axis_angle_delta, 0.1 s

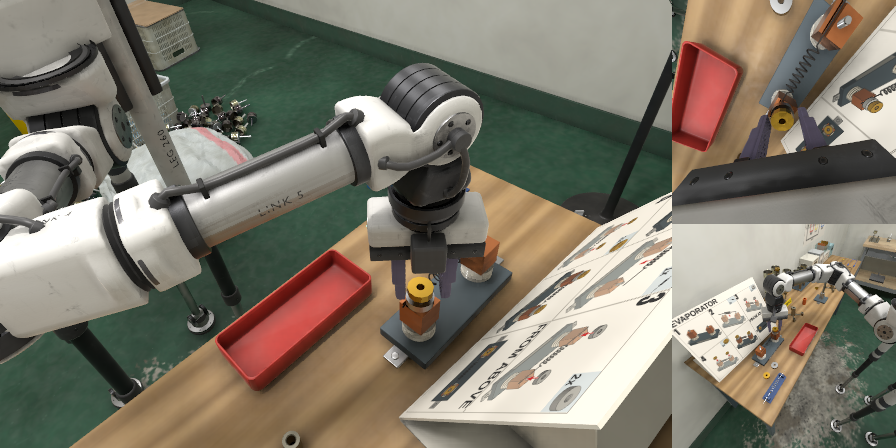R 721 91 104, 0 1 -100, 82 57 1, 39. Camera 870 -199 527, -48 53 -70, 80 60 -10

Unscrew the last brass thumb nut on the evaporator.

position: 0.0 0.0 0.1; rotation: -0.01 0.02 -1.00 28.0
